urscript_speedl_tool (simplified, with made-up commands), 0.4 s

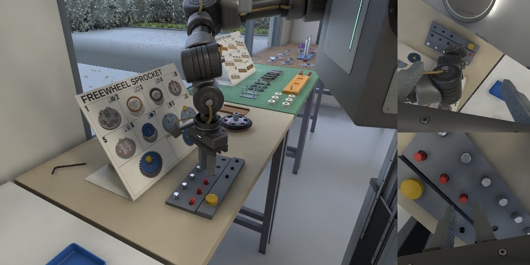R 22 418 605, 1 100 0, -58 0 82, 23. L 90 13 563, 0 100 0, -19 0 -98, 110. Base. Camera 1358, 0 45 89, 100 0 0

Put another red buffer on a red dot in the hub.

right: speedl(in_tool([0.004, -0.002, 0.012, 0.00, 0.00, 0.00]), a=5)
right: rq_move(201)
left: speedl(in_tool([0.000, 0.000, 0.000, 0.00, 0.00, 0.00]), a=5)
left: rq_move(0)
set_base([0.000, 0.000, 0.000])
